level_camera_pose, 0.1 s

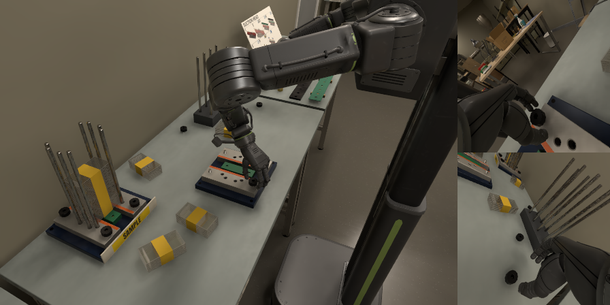R 144 603 1248, 0 100 0, -97 0 -25, 45, tips 13 11 105, 17 69 105, 3 69 105, -11 69 102, -23 71 91. L 78 633 685, 0 100 0, -70 0 71, 40, tips 12 -12 104, 20 -66 106, 5 -65 105, -8 -34 55, -18 -33 50. Base. Camera 691, 0 61 79, 100 -1 0
R536651562500600500403500475045t500500500i500500500m500500500r500500500l500500500 L520658421500600500430500571040t500500500i500500500m500500500r500500500l500500500 B500500500

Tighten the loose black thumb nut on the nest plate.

Rr500501500 L520658421500600500404500530040t500501500i500501500m500501500r500500499
